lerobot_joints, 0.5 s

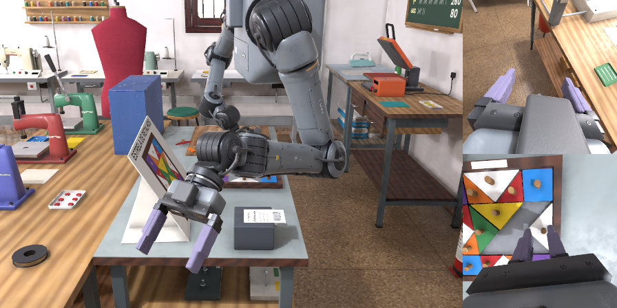R joints 12 66 -82 130 -59 -48 140, 31 -258 900, -27 2 -96, 4 100 1, 30. L joints -24 -5 41 134 0 -64 16, 306 563 1096, 49 59 -64, 77 -64 0, 94. Torso joints 598. Base. Camera 293 1172 1489, -14 -93 -34, -99 15 0
{"right_j1.pos": 12.5, "right_j2.pos": 65.7, "right_j3.pos": -82.3, "right_j4.pos": 129.9, "right_j5.pos": -59.0, "right_j6.pos": -47.6, "right_j7.pos": 139.9, "right_grip.pos": 32, "left_j1.pos": -23.8, "left_j2.pos": -5.0, "left_j3.pos": 41.2, "left_j4.pos": 134.3, "left_j5.pos": -0.4, "left_j6.pos": -64.0, "left_j7.pos": 15.9, "left_grip.pos": 100, "t1.pos": 597.7, "forward.pos": 0.0, "left.pos": 0.0, "turn_left.pos": 0.0}

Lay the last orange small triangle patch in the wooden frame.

{"right_j1.pos": 11.5, "right_j2.pos": 85.3, "right_j3.pos": -78.8, "right_j4.pos": 128.3, "right_j5.pos": -42.3, "right_j6.pos": -34.2, "right_j7.pos": 118.7, "right_grip.pos": 32, "left_j1.pos": -23.8, "left_j2.pos": -5.0, "left_j3.pos": 41.3, "left_j4.pos": 134.3, "left_j5.pos": -0.4, "left_j6.pos": -64.0, "left_j7.pos": 16.0, "left_grip.pos": 100, "t1.pos": 597.6, "forward.pos": -0.2, "left.pos": -0.2, "turn_left.pos": 0.0}
